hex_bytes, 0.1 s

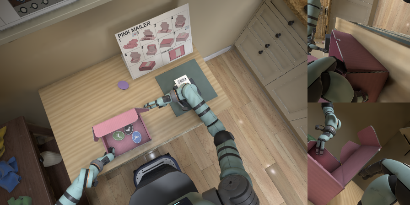R -6 961 239, -59 79 -18, -76 -62 -22, 81, tips 13 -10 103, 17 86 105, 3 89 106. L -240 1032 16, -21 86 47, -91 1 -42, 3, tips 9 -31 104, 17 -46 104, 0 -46 104. Base. Camera 1940, 0 96 27, 100 0 0

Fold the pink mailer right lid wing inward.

81E8087FB800800800000800800800800800800800800800800800800800800800FFF800800800800800800800800800800800800
